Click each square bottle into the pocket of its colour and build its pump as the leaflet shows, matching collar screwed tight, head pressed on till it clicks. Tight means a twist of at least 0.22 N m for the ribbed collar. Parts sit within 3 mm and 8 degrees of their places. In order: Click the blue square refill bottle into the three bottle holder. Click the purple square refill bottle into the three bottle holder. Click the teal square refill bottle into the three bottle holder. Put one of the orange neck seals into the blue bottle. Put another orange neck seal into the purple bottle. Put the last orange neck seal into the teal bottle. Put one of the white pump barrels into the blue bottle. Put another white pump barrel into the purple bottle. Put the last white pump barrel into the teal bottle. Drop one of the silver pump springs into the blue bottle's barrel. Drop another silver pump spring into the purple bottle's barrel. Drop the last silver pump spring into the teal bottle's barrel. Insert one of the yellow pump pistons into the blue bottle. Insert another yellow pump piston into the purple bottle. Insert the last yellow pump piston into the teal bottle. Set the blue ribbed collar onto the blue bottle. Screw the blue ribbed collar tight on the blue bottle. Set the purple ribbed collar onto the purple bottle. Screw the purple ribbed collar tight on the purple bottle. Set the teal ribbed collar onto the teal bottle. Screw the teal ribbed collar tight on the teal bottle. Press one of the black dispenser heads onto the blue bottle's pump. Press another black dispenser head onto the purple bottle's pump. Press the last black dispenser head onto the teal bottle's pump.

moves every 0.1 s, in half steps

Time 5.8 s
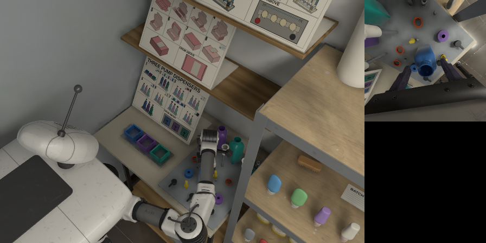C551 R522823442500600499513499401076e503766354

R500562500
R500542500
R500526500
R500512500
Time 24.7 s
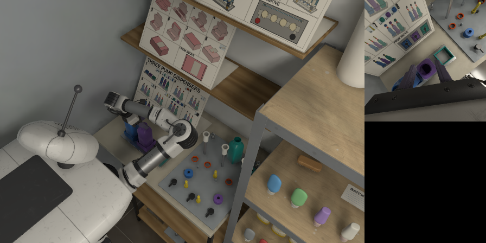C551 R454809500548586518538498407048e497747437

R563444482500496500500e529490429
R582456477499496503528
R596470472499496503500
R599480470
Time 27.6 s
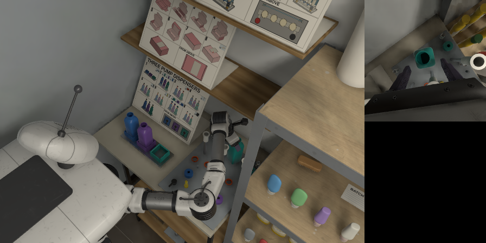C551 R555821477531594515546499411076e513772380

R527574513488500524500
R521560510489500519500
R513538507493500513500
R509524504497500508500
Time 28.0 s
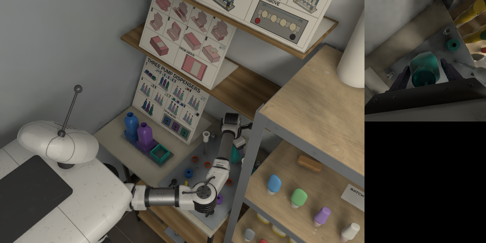C551 R559833479519598508546499411076e515779389

R505510502
R502504499
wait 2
R500500500500500500460
R500500500500500500460
R500500500500500500460
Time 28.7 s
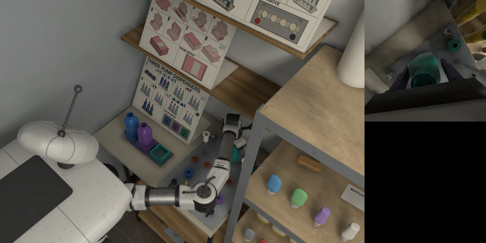C551 R560834479518598509546499411076e515780390

hold
hold
R500498500500500500460
R500498500500500500490
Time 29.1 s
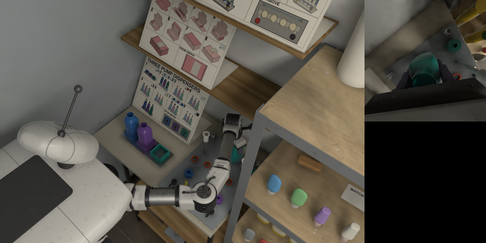C551 R560833479518598509546499411056e515780390

R500500500500500500490
R500500500500500500490
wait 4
R501480502499498498500
R498460505504496494500
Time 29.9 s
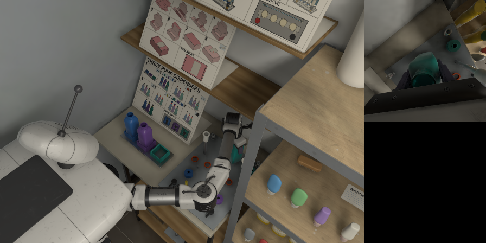C551 R560831480519598509547499412055e515779390

R488442515512488480500
R473436527523478466500
R456430538529472461500
R443426542530470462500
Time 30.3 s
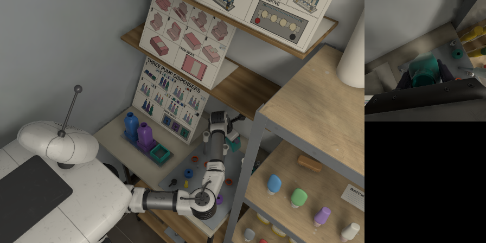C551 R553817486538588529560501420055e514774381

R431428541527468469500e491498455
R422430537524470477500e493502468
R415434531521472483500
R409438528518474487500
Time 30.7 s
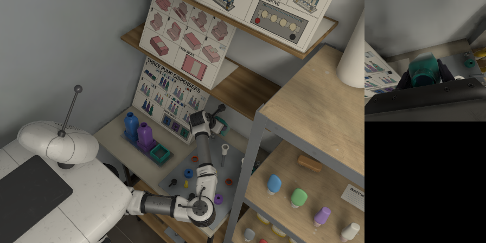C551 R536802493543574552576501435055e512773374

R403448522512478492500
R399460513505480497500
R394478504496486504500
R391494497487490511500
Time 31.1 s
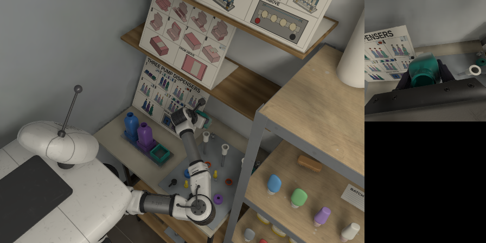C551 R514795495536573558583502445055e511769373

R390510490479498515500e503464541
R391522483473504518500e503462555
R393534478468508521500e502462562
R395542474466510522500e500466567
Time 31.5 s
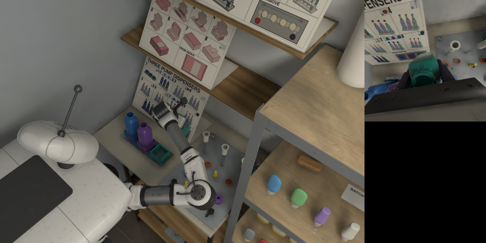C551 R491800491528587542581502442055e512761383

R400550474466512522500e500476572
R404556474466512522500
R417568477471512522500
R432572480478510518500
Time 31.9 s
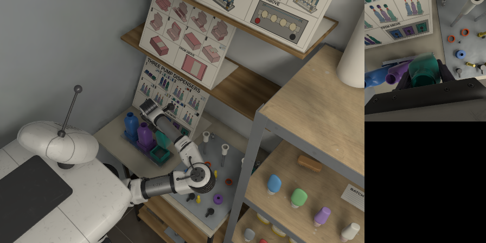C551 R472813486517597519576500435055e512758397

R458562488486506512500
R482544496
R496522500
R500506500
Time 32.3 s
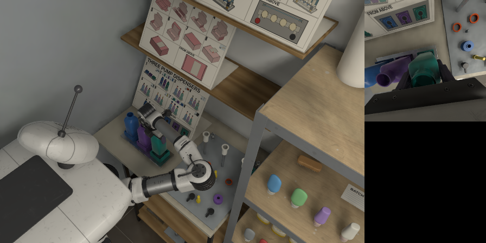C551 R468821485514598515575500434055e513761402

hold
hold
R500504500
R501508497
R501514497
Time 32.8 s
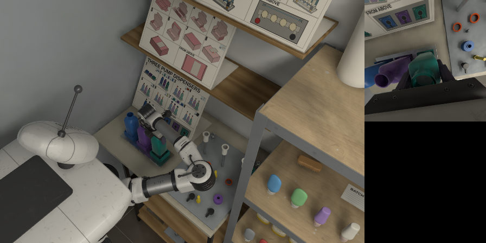C551 R469822484514598515575499434055e513762402

R500518500
R500526500
R500534500
R500536500
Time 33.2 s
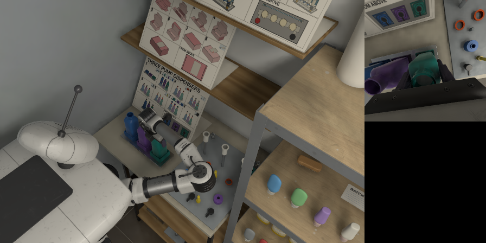C551 R469828484514598515575500434055e513764402

R500534500
R500526500
R500518500
hold
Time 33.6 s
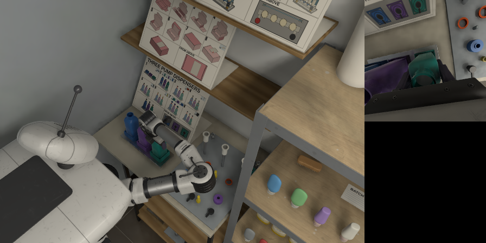C551 R468832484514598515575500434055e514767403

hold
R500508500499500498517
R500506500
R502504499
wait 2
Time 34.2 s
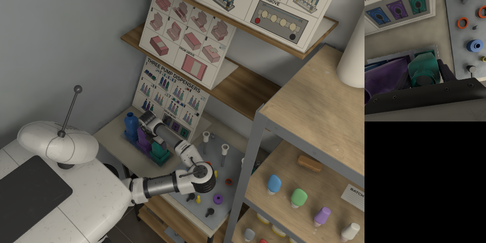C551 R469832484514598515575499434067e514767403

hold
hold
R500478500
R500454500
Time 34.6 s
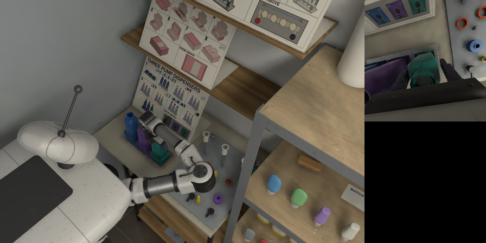C551 R469831484514598514575499434072e513766403

R504430503
R509420504501504502478
R523424506502508504500
R543436505501512502500
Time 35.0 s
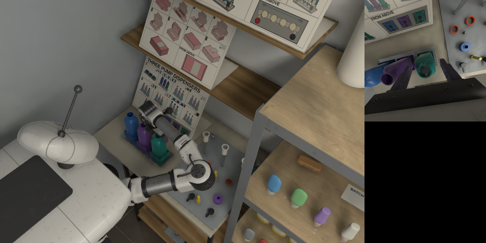C551 R471816485514598515573500432072e512759400

R567462495501510502500
R586490484501508502500
R595518470500504504500
R597538462497500504500
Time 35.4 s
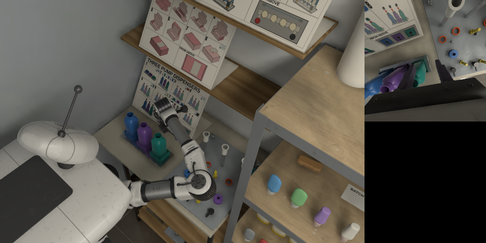C551 R487812482512598514569502428050e513761390

R594550460495496503500
R589558460495494503500
R588564460494494505500
R584568462492494506500
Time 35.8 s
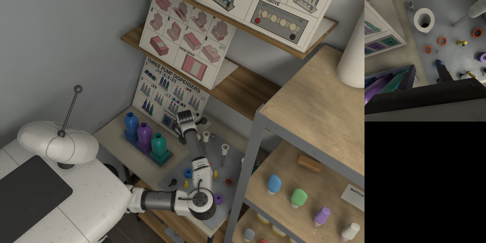C551 R507824474508599511572502430050e513770378

R580574469491494504500
R573578477489494505500
R562576489488496508500
R547570499487496509500
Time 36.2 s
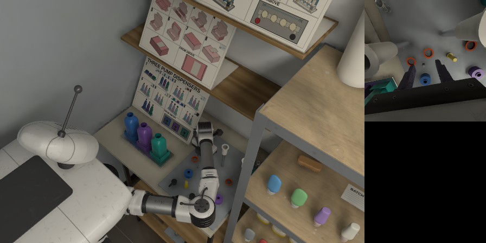C551 R522840469502600504574501433050e513778377

R526554503489498505500
R511536504
R504518503
R501508502500500500500
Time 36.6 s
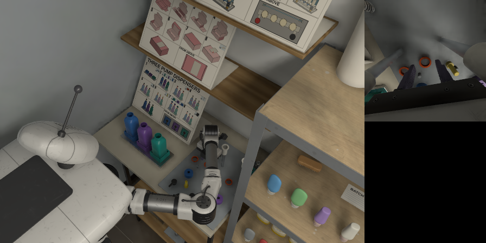C551 R526849469500600499575499434050e514782381

hold
hold
R499512498e501514497
R499524498
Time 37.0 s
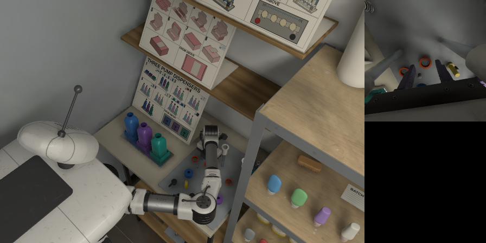C551 R526850470500600499575499434050e514783381

R500528500
R501520502
R498512501
hold
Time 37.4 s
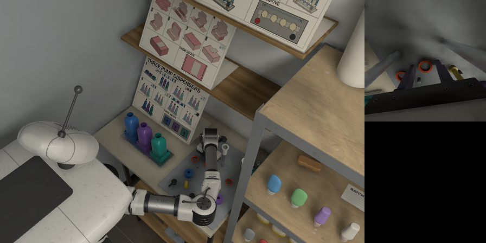C551 R526854470500600499575499434050e514786381

R500500500
R500498500502500499460
R500500500502500499460
R500500500500500500460
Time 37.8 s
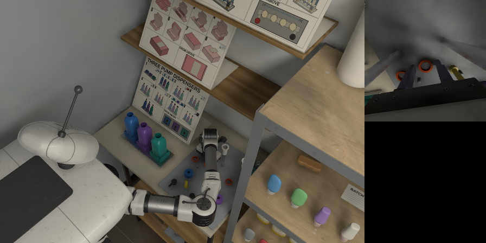C551 R526854470500600500575500434050e514786380

hold
hold
R500500500500500500465
hold
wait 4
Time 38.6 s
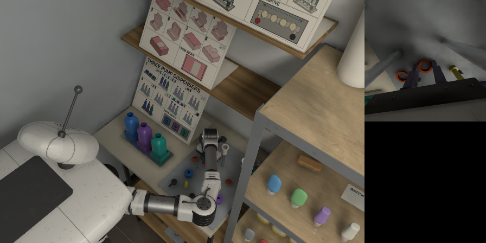C551 R526854470500600499575500434033e514786381

R499480498
R494460496504500498500
R478440496508500494500
R459432498513500491500
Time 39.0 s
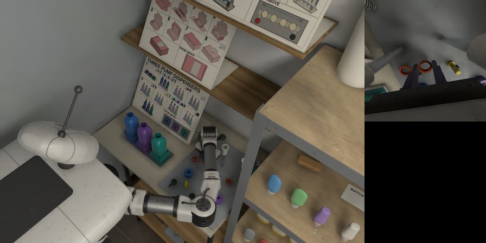C551 R525849469501600501575500434033e514782378

R438428511513500491500
R424430527510500493500
R416434542504500496500
R415440549504500498500
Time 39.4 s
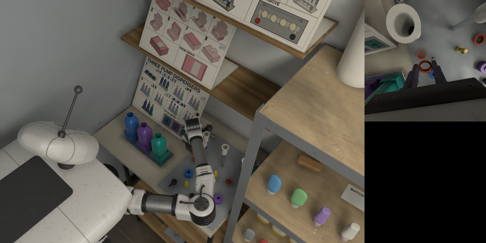C551 R509832474508599510575500434033e513774378

R415446554e507476568
R414450557e506476578
R412452562498500501500
R412454560496500502500
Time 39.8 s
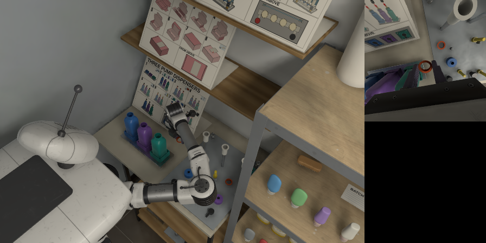C551 R493822484508599510575501434033e514768394

R411454558497498504500
R410456557497500504500
R407458556497500504500
R404462553495500503500
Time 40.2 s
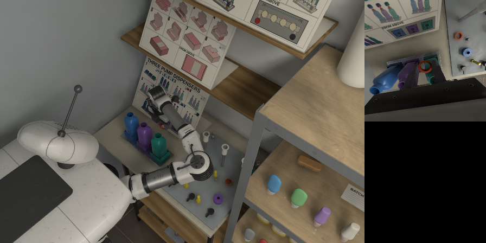C551 R474813496507599508575500434033e511761414

R402464549494500505500
R401468548494500505500
R398474547494500505500
R398482547494500505500
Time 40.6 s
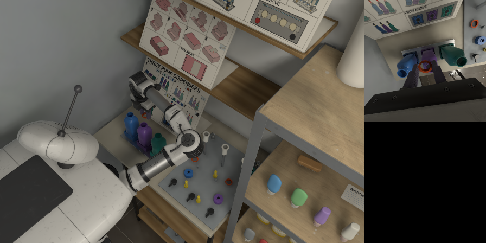C551 R453805507504600503575499434033e502755434

R405500543496500504500
R420518536496500504500
R449532523
R477536512
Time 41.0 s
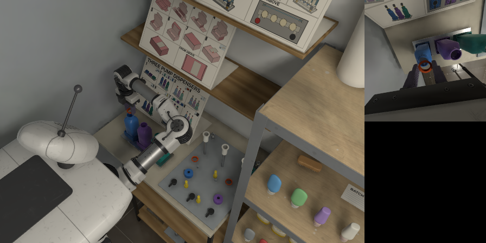C551 R434807515501600499575498434033e493756449

R493524504
hold
hold
hold
R502502499500498500500
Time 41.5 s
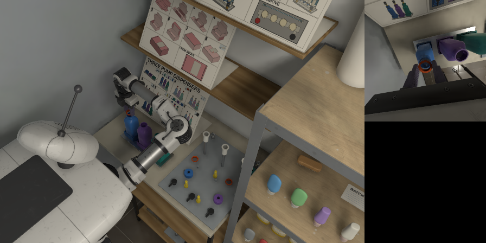C551 R433810516501600499575499434033e493757450

R502506499
R500510500
R500512500
R500512500
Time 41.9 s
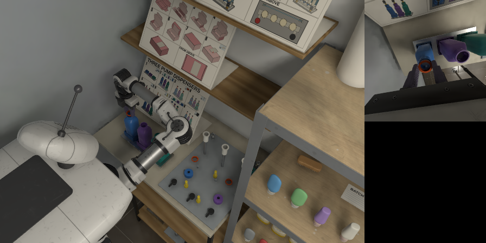C551 R433812516501600499575499434033e493758450

R500510500
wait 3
R500500500500500500514
R500500500500500500513
hold
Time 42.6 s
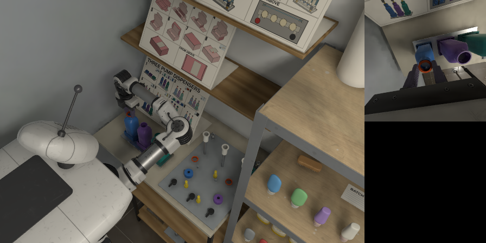C551 R433814516501600499575499434033e494759450

hold
hold
hold
hold
hold
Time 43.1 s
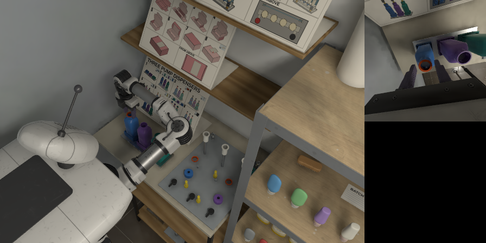C551 R433814516501600499575499434046e494759450

R504480498
R511462495500498500500
R538458486502498499500
R565468474503498496504
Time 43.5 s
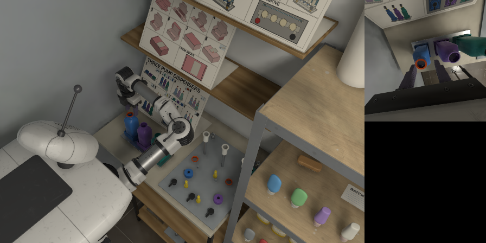C551 R438807514501600500576499435046e495756447

R588486465504498496500
R597506460504496496500
R599522457504496496500
R598530455503494496500
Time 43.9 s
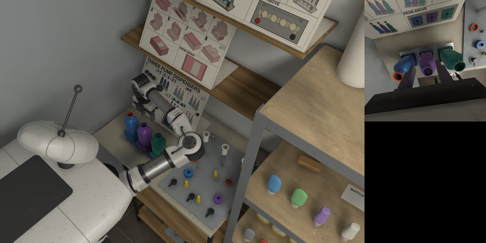C551 R458808505504600504578499437050e505757430

R597536453503492496500
R595540452503490496500
R591544450503488496500
R587546450501486497500
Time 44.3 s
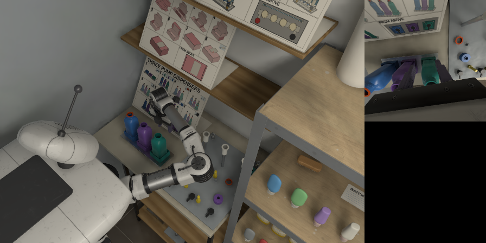C551 R478817495506600506583499444050e512764412

R584550449501484497500
R583554447499480498500
R581558448500478500500
R578562450498476501500
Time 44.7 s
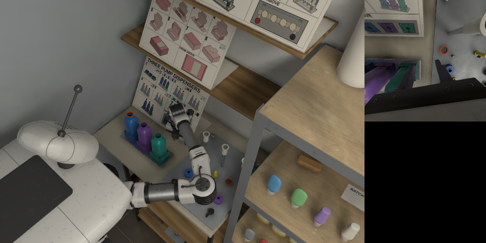C551 R495829484505600507590499457050e515773394

R574568456495472503500
R569572463491470504500
R556566478490472503500
R540554491490478503500
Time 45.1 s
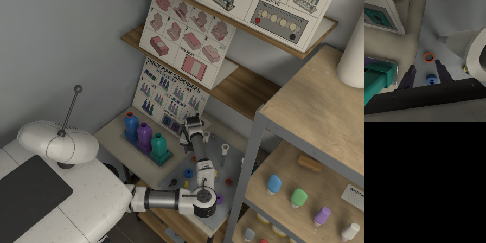C551 R508843478501600502597500476050e515781386

R522542500492488502500
R510532502496494502500
R504518500
hold
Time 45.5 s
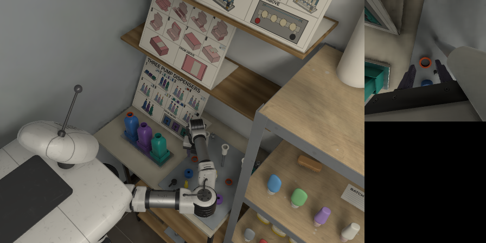C551 R511849478499600499598500481050e515783388

hold
hold
R498514501
R497526499501502497500
R497528499
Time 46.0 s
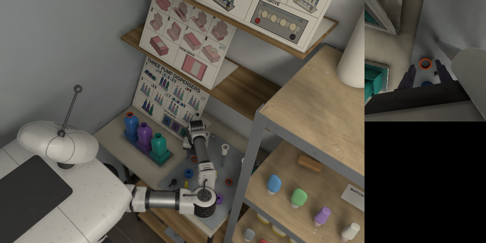C551 R510851478500600499598500480050e515785388

R500520500
R501512502
hold
hold
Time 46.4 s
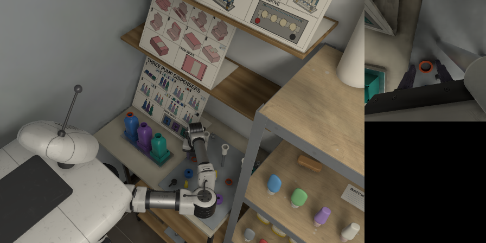C551 R510854478501600500598499480050e515786388

R499500498500500500460
R499500498500500500460
R502500499500500500460
R502500499500500500460
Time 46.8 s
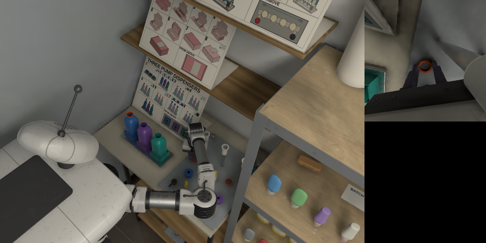C551 R510854478501600500598499480033e515786388

R500500500500500500490
R500500500500500500490
R500500500500500500490
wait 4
R498484501
R494466501502502499500
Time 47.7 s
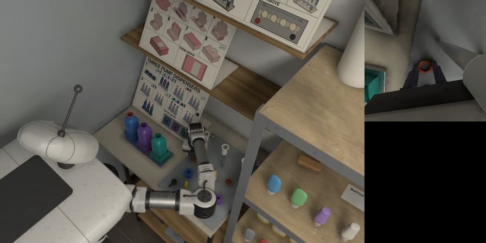C551 R510853478501600500598499480033e515785388

R482448500505508497500
R468438503509512496500
R455428514509514496500
R445422525507512496500
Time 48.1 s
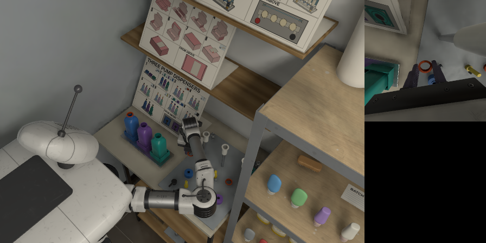C551 R504841479504600505596498472033e515779386

R441422534505508497500
R438426538504504500500
R433430540e498470555
R431432541
